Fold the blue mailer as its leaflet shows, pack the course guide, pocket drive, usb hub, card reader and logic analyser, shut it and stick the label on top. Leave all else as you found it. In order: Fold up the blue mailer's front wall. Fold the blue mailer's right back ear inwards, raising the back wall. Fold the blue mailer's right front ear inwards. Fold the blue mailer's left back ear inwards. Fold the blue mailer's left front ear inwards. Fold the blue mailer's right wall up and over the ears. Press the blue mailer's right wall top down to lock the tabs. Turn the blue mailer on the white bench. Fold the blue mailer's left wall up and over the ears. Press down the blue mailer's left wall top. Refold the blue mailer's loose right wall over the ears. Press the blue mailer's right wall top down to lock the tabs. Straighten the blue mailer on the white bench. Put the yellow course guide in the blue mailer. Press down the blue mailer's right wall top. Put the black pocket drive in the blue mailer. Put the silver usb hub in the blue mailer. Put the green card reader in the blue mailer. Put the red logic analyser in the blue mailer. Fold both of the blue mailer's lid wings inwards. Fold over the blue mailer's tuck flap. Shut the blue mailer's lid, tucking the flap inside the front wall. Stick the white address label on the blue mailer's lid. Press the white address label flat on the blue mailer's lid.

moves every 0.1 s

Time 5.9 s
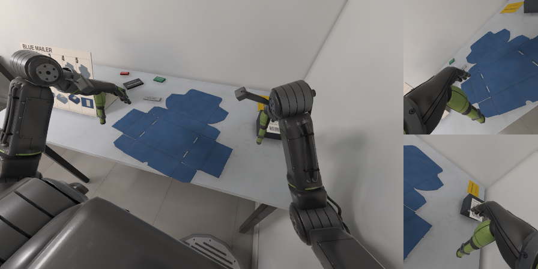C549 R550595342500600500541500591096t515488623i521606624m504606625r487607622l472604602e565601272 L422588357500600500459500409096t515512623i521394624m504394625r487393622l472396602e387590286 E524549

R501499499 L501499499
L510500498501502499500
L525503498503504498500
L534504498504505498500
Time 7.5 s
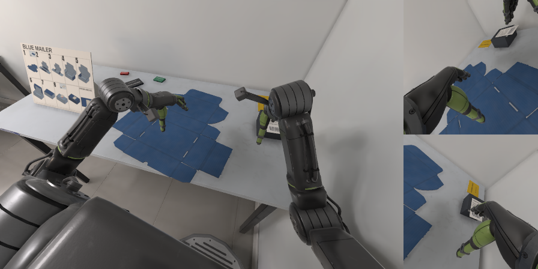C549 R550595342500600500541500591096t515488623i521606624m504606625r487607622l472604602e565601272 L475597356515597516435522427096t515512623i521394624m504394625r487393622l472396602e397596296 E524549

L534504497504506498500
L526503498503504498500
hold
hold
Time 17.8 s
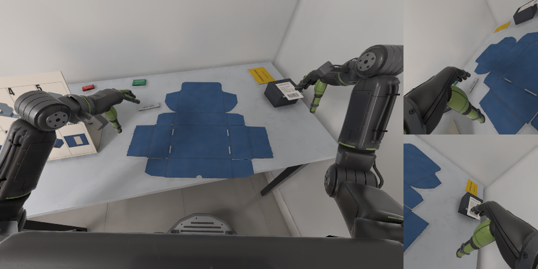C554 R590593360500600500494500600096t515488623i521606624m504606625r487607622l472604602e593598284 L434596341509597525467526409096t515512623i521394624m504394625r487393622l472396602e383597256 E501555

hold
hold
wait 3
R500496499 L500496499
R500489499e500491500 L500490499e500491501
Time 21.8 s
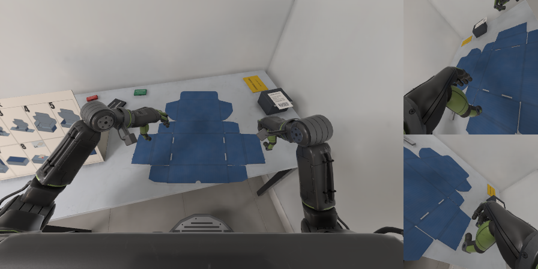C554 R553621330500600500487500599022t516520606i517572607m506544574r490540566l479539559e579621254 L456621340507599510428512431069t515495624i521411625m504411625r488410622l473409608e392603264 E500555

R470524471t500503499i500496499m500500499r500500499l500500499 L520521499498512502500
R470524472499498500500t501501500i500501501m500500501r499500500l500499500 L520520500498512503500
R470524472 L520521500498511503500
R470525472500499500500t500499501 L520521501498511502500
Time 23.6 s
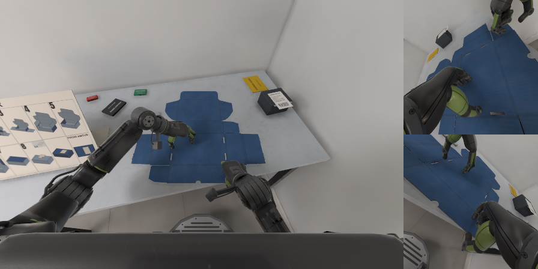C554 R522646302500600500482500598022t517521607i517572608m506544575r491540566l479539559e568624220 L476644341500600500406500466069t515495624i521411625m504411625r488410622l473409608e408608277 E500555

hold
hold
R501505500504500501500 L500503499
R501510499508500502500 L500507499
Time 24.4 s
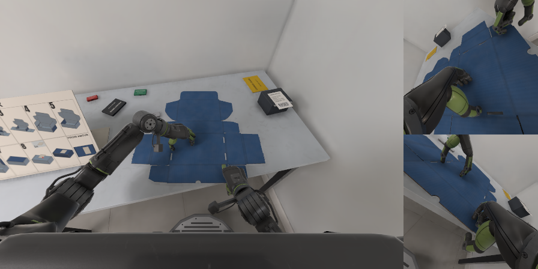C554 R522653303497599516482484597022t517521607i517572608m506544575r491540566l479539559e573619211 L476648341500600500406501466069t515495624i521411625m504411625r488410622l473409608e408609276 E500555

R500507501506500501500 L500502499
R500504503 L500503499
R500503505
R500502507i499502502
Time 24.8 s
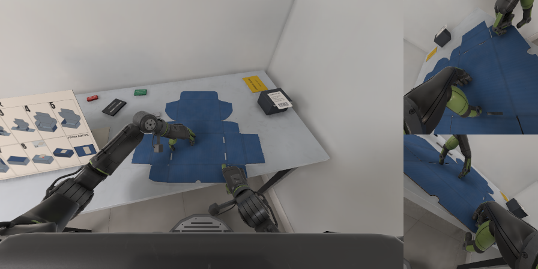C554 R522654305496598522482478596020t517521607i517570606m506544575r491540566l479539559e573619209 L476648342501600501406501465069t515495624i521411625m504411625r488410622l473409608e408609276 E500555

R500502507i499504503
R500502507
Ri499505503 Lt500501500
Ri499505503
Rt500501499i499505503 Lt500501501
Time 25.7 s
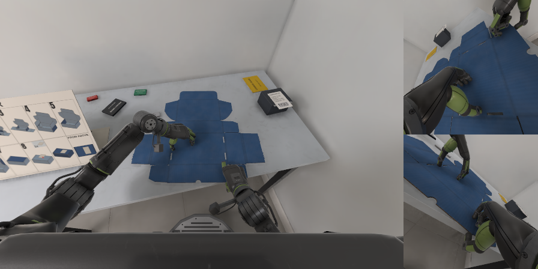C554 R522654307495596527483472594023t517521606i516575608m506544575r491540566l479539559e573619209 L476648341500600500406500466070t515496625i521411625m504411625r488410622l473409608e408609276 E500555

R503500496513501502500i499502502 Lt501496500i500504500m500501500
R502499496514501502500 Lt501490500i500506500m500503500
R500499499509500501500i501497499 Lt501487500i500506500
R500499502i501496498 Lt500490500i500502500
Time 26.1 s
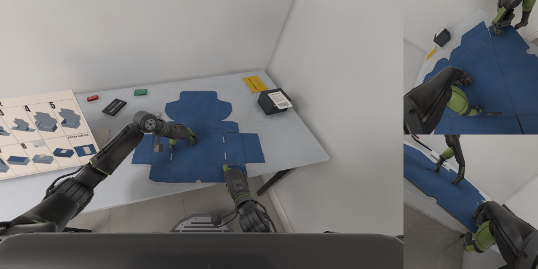C554 R523654306493591542483458589023t517522606i516575609m506544575r491540566l479539559e571615200 L476648341500600500406500466063t515493625i521417625m504413625r488410622l473409608e408609277 E500555

R500499505 Lt500494500i500499500m500501500
R500499506 Lt500497500i500497500m500499500
R500497504 Lt500499500i500497500
R501493502 Li500497500
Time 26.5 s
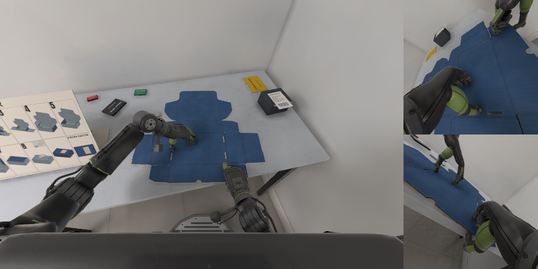C554 R523653308493591541484458589023t517521606i517573608m506544575r491540566l479539559e570616201 L476648341500600500406500465063t515492625i521414625m504413625r488410622l473409608e408609276 E500555

R500491501 Lt500501500
R500490503t500501500e507501506 Li500498500m500498500
R500490506
R500490509 Lt500501500
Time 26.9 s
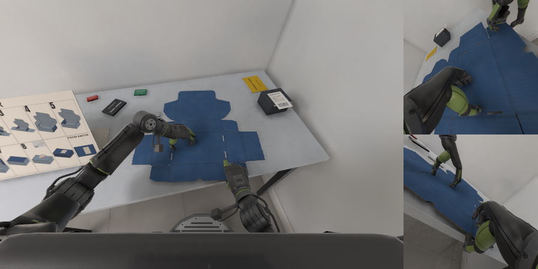C554 R523649309493591541484458589023t516520607i517573608m506544575r491540566l479539559e573616204 L476648341500600500406500465066t514493625i521412625m504412625r488410622l473409608e408609276 E500555

R498488510 Li500499500
R497488509t501502500 Lt501501500
R498491506t501502499
Rt501503499
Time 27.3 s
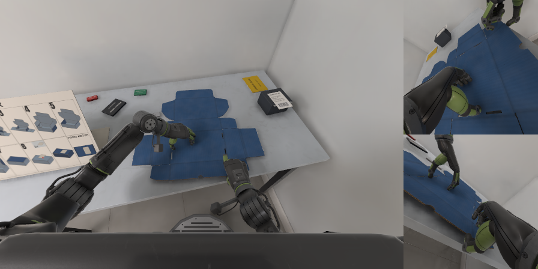C554 R522646312493591541483458589024t516519608i517573608m506544575r491540566l479539559e573618208 L476648342501600501406501465067t514493625i520412625m504411625r488410622l473409608e408609276 E500555

Lt501501500
Rt502504498
hold
R499496502497501500500t502505498
R498494504493501499500t502505498
R498493505491501499500
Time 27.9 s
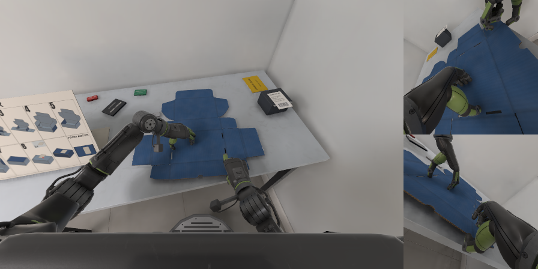C554 R522645313494593537484462591024t516520607i517573608m506544575r491540566l479539559e573619211 L476648342501600501406501465067t514493625i520412625m504411625r488410622l473409608e408609276 E500555

R498493505490500499500t502506497
R498491506490500499500 Lt501501500
R497491506491500499500t503506497
R497492506491500499500
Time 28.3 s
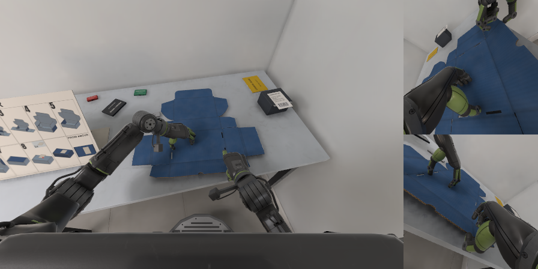C554 R522643314496597524483476596022t516521606i517573608m506544575r491540566l479539559e572623220 L476648342501600501406501465067t514494625i520411625m504411625r488410622l473409608e408609276 E500555

R498492506490500498500
R499492507490500498500
R498493507491500499500t502504499
R497494507491500499500t501504499e493505530
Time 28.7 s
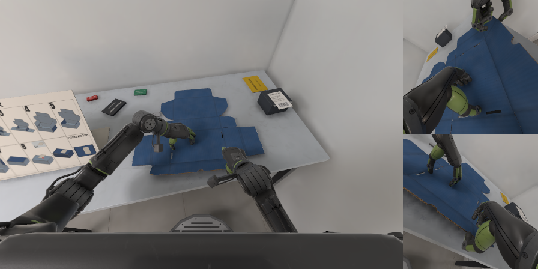C554 R522641316498599510483489598021t517522606i517573608m506544575r491540566l479539559e568625230 L476648342501600501406501465067t514494624i520411625m504411625r488410622l473409608e408609276 E500555

R497494507490500498500e496503533
R498494507490500498500e496501534
R498495507490500499500e496500532
R498496507490500499500e497499531
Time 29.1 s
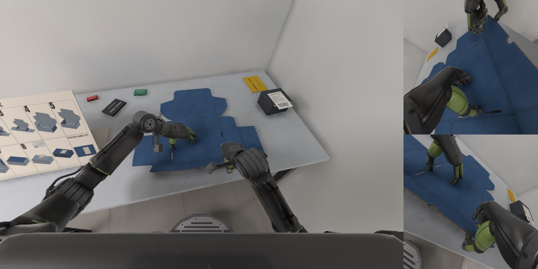C554 R521639318501600496482504598021t517522606i517573608m506544575r491540566l479539559e567626243 L476648342501600501406501465067t514494624i520411625m504411625r488410622l473409608e408609276 E500555

R498495507491501498500t501503499e497497531
R498495508491501498500
R499495507491500499500e497496528
R499496504494500499500t500503499
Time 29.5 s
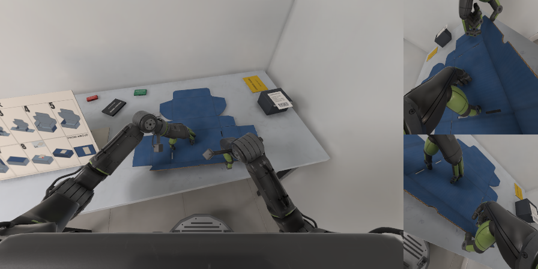C554 R521638320503599483483517597022t517522607i517573608m506544575r491540566l479539559e566625254 L476648342501600501406501465068t514494624i520411625m504411625r488410622l473409608e408609276 E500555

hold
hold
Rt500503498
R500497500
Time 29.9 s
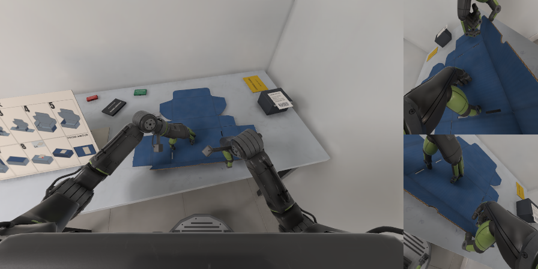C554 R521638320504598481483519597021t517522606i517573608m506544575r491540566l479539559e566624256 L476648342501600501406502465068t514494624i520411625m504411625r488410622l473409608e408609276 E500555

R500493497503500501500
R500490494506500502500t500502498
R498495489507499501500t500499500
R495502486508498501500 Lt501503500l500502501
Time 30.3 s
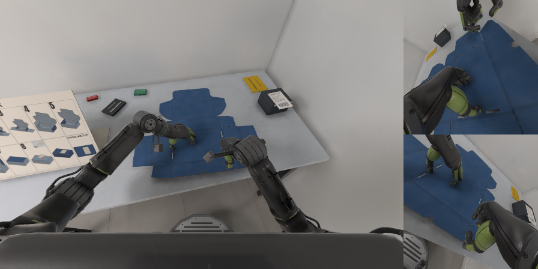C554 R520636318502599490482510598020t517523605i517573608m506544575r491540566l479539559e567625252 L476648341500600500406500466067t514494624i521411625m504411625r488410622l473409608e408609276 E500555

R492505484509498502500t500498502
R491506485509498502500t500498501 Lt502503500l500500501
R487508487509498502500 Lt502504500l500498500
R481510489509497502500 Lm500499501
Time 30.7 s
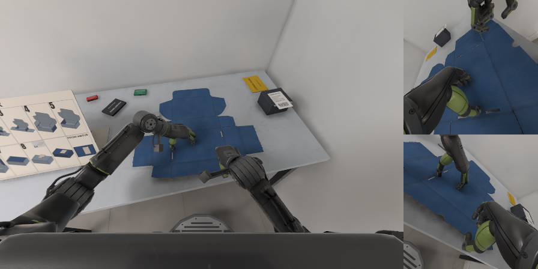C554 R515639313499600504479496598022t517521606i517573608m506544575r491540566l479539559e570625241 L476648341500600500406500466068t514494624i521411625m504411625r488410622l473409609e408609276 E500555

R478512490509497502500
R478512490509498502500 Lt503504500
R479513490509498502500
R481513491509498502500
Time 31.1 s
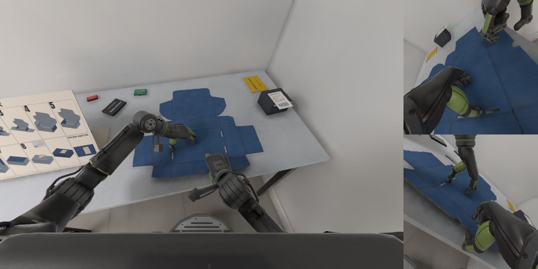C554 R506644310496599517476483595022t517521606i517573608m506544575r491540566l479539559e570625232 L476648341501600501406501466070t516497624i521411625m504411625r488410622l472408608e408609276 E500555

R488508494506498502500 Lt501502500
hold
Lt501501500
hold
R501500500501501500500
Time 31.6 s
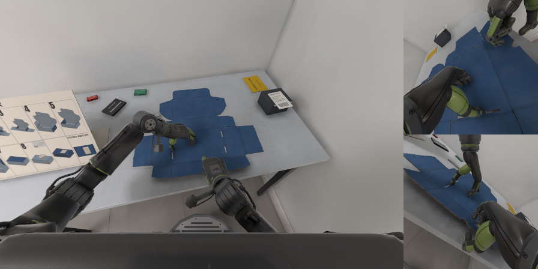C554 R504646309494598520475479594022t517521606i517573608m506544575r491540566l479539559e570625229 L476648341501600501406501466071t516497624i521411625m504411625r488410622l472408608e408609276 E500555

R503501501506502501500
R505503502512503503500 Lt501500500
R507504502515504504500 Lt500499500
R507504502514504503500
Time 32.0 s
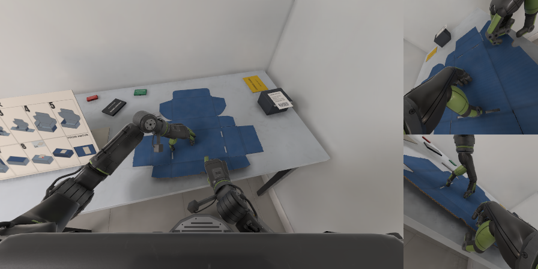C554 R506647310492594534480465591022t517521606i517573608m506544575r491540566l479539559e572623223 L476648341501600501406501466071t516497624i521411625m504411625r488410622l472408608e408609276 E500555

R505503504509503502500
R502502508e501500503
R501501510500501500500
R502501510500502500500
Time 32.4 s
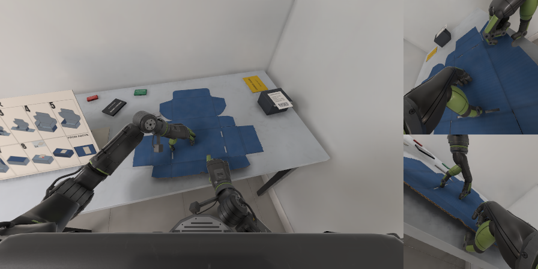C554 R507648314492591542483458589022t517521606i517573608m506544575r491540566l479539559e573623222 L476648341501600501406501465071t515497624i521411625m504410625r488410622l472408608e408609276 E500555

R501501509500502500500 Lt500499500
R501499509
R501496508
R500494505 Lt500498500
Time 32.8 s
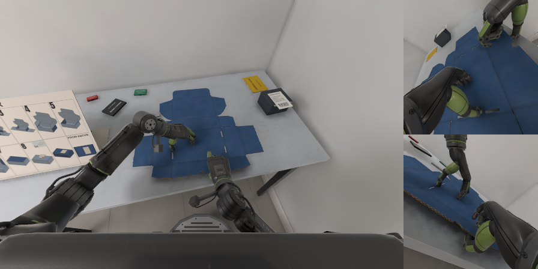C554 R507648317493591542484458589022t517521606i517573608m506544575r491540566l479539559e571624224 L476648341501600501406501465071t515497624i521411625m504410625r488410622l472408608e408609276 E500555

R499492504498501500500
R499491504497501500500 Lt499498500
R500490505497500500500t500501500
R500491505497500499500
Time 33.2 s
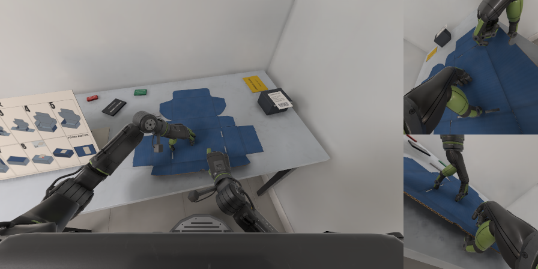C554 R507645319493592539485461591023t517520607i517573608m506544575r491540566l479539559e570625227 L476648341501600501406501465070t515496624i521411625m504410625r488410622l472408608e408609276 E500555

R499491506496500499500 Lt499498500
R499492505496500499500
R499492506496500500500t500502499 Lt499497500
R499492507496500500500
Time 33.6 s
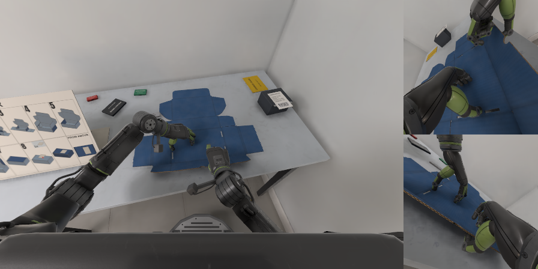C554 R507642321494594533484466593023t516520607i517573608m506544575r491540566l479539559e568626232 L476648341501600501406501465070t515496624i521411625m504410625r488410622l472408608e408609276 E500555

R499492508497500499500
R499493508497500499500t500503498
R498493509496500500500e498501520 Lm501501501
R498493509496500500500e501500523
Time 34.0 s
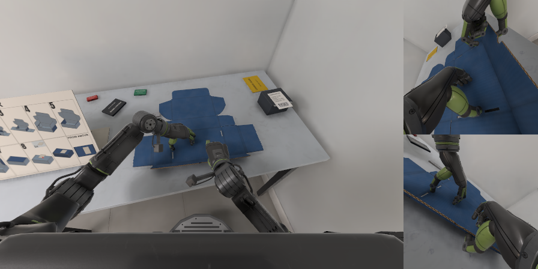C554 R506640324495596529484471594023t515520607i517573608m506544575r491540566l479539559e566626239 L476648342501600501406501465070t515496624i521411625m503410625r488410622l472408608e408609276 E500555

R499494510497500499500t501503498e501499523
R499495510497500499500t502504498e500499521
R498496509496500500500 Lm502501500
R497496509496500500500
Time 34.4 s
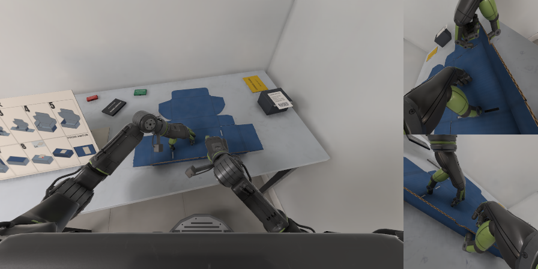C554 R506638328496597524484476596022t516521606i517573608m506544575r491540566l479539559e566626247 L476648342501600501406501465070t515496624i521411625m504410625r488410622l472408608e408609276 E500555

R497496509496500499500e496498518 Lm502501500
R498497510497500499500e500496521 Lt500498501
R499498510497500500500t502503499e502496521
R500499510496501500500t502503500e501496520
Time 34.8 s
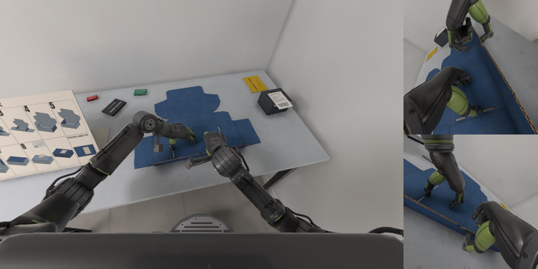C554 R505638332497598519483481597022t516522605i517573608m506544575r491540566l479539559e566625254 L476648341501600501406501465068t513495625i521411625m505411625r488410622l472408608e408609276 E500555

R499500510496501499500e501495519 Lt502499500i500499500m500500501
R499501510496500499500 Lt503499500m499500501
R498502509496500500500e502495517
R498502509497500500500 Lt502500500
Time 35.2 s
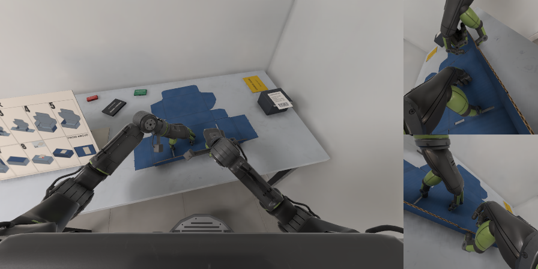C554 R505638336497599513483486598022t517522606i517573608m506544575r491540566l479539559e566623262 L476648341501600501406501465068t514494625i521410625m504412625r488410622l472408608e408609276 E500555

R499503510497500499500e500495515 Lm500499500
R499504510497501499500 Lt502501500
R500504507497501499500t500502500
R500502503 Lt500501500
